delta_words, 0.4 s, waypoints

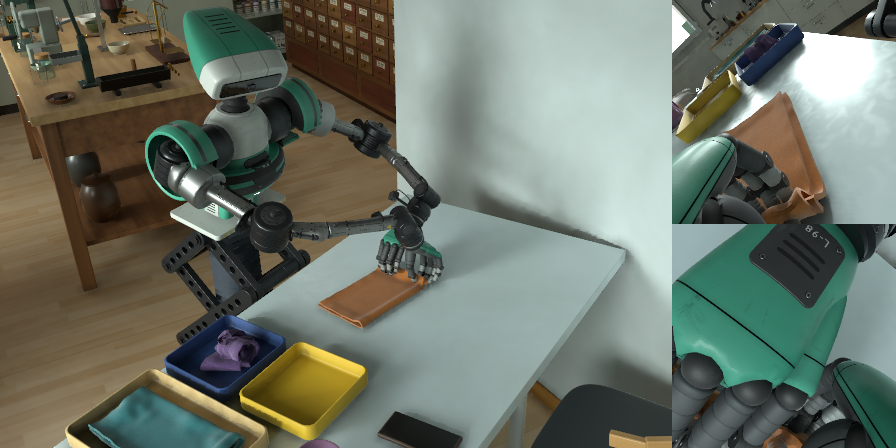R 154 1059 1644, -12 98 -13, 69 18 70, 9, tips 18 43 119, 21 64 123, 4 68 123, -12 71 121, -27 72 109. L 87 1056 1708, -16 97 -16, 68 23 70, 12, tips 16 -40 120, 21 -65 124, 4 -69 124, -12 -70 122, -28 -72 110. Base. Camera 1075, -3 47 88, 100 6 0

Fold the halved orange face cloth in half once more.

R left 4 down 2 near 3 tipnear 2 tipleft 1 open 3t498494504i500498501m500497501r500492500l500493500 L left 4 down 4 near 4 tipnear 1 tipleft 1 close 1t500503502i500503500m500503500r500508500l500507500 B500500500
